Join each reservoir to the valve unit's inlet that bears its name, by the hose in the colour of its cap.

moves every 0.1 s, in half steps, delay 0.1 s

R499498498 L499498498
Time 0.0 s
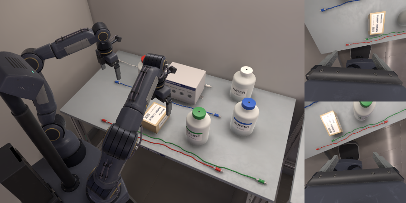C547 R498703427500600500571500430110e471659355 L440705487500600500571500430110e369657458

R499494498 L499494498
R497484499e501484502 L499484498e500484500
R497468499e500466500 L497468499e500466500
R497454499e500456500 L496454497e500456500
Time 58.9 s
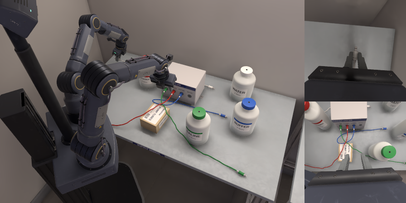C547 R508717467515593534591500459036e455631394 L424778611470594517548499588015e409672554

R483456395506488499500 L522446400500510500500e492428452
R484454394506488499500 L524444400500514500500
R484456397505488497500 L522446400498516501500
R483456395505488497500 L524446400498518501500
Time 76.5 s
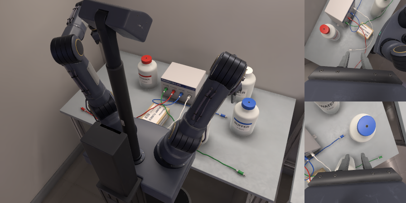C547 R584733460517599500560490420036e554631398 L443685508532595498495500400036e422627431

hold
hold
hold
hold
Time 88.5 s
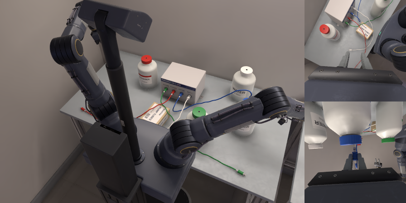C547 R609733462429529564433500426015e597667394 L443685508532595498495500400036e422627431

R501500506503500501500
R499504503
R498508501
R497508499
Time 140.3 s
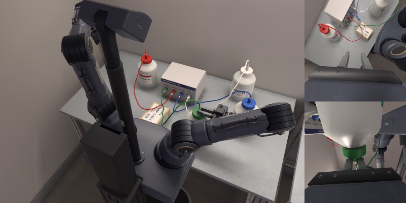C547 R545739452411501546454501411015e599673382 L443685508532595498494500400036e432626431

R499512498
R499508498 L500498500
R499502498
R499500498
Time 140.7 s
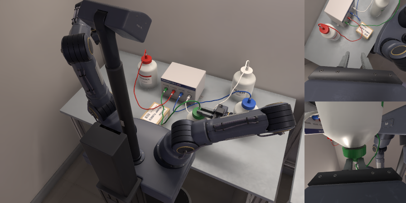C547 R545739452411501546454501411015e599673382 L443685508532595498495500400036e432626431

R499498498
R499496498
Re500500496
hold
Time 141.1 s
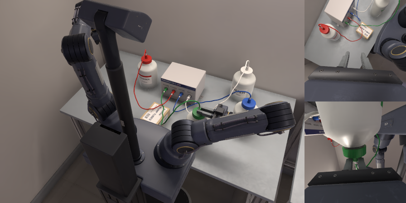C547 R545739452411503546454500411015e598672383 L443685508532595498495500400036e432626431

hold
R499498498
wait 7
R499498498500500500521
hold
hold
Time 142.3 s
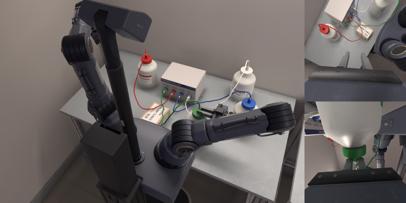C547 R545739452411503546454500411015e598672382 L443685508532595498495500400036e432626431

hold
hold
R497500499
hold
R508496493
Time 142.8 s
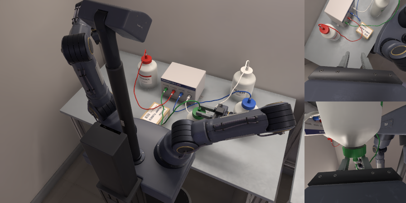C547 R545739452411503546454500411036e598672382 L443685508532595498494500400036e432626431

R525490484
R546480472
R562472463
R565456457
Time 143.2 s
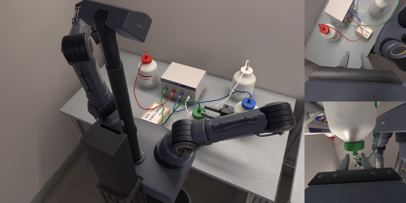C547 R552736448411503546454500411036e597669380 L443685508532595498494500400036e432626431

R563436449
R542416449
R519400453
R495402462
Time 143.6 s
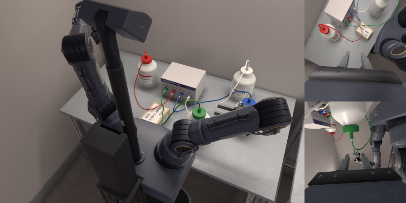C547 R564722438412504547453500412036e589659375 L443685508532595498494500400036e432626431

R482410469
R479428479501498502500 L497500499
R481446486
R486464492
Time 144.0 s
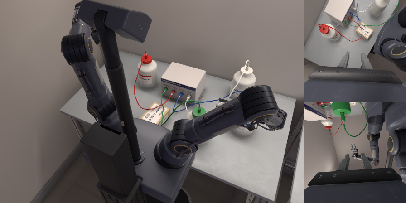C547 R562705432411504546454500411036e574645375 L443685508532595498495500400036e432626431

R493480495
R496490497
R496496497
R497498499
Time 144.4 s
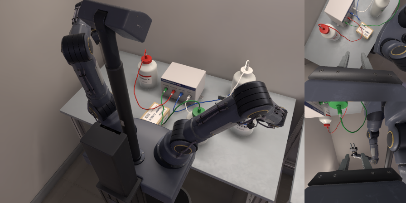C547 R560701432411503546454500411036e569641375 L443685508532595498494500400036e432626431

hold
hold
B495500500
B482500500
B466499500
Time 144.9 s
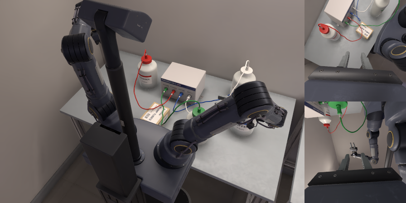C547 R560701431411503546454500411036e569641375 L443685507531595498494500400036e432626431

B454499500
B451499500
B457500500
B470500500
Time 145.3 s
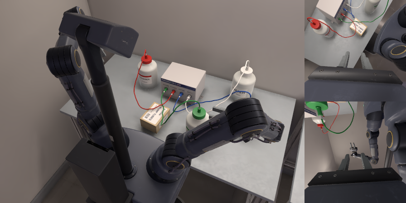C547 R551701413411503546454501411036e561641359 L433685489532595499495500400036e424626415

hold
hold
hold
hold
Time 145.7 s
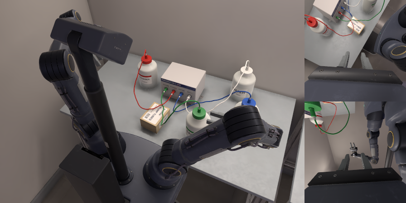C547 R549701410411503546454500411036e558641353 L431685486532595498494500400036e420626409

hold
hold
hold
hold
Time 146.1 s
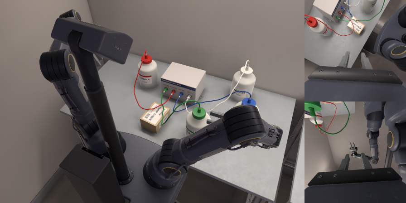C547 R549701409411503546454500411036e558641353 L431685485532595498494500400036e420626409

hold
hold
hold
hold
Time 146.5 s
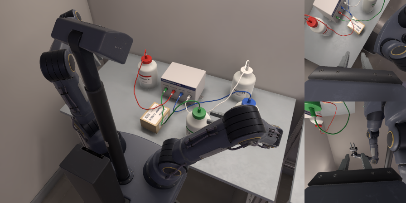C547 R549701409411503546454500411036e558641353 L431685485532595498494500400036e420626409

hold
hold
hold
hold
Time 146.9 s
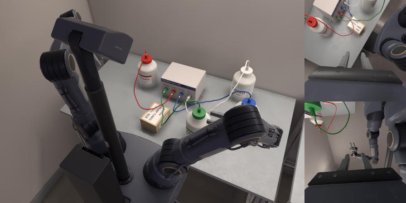C547 R549701409411503546454500411036e558641353 L431685485532595498494500400036e420626409

done
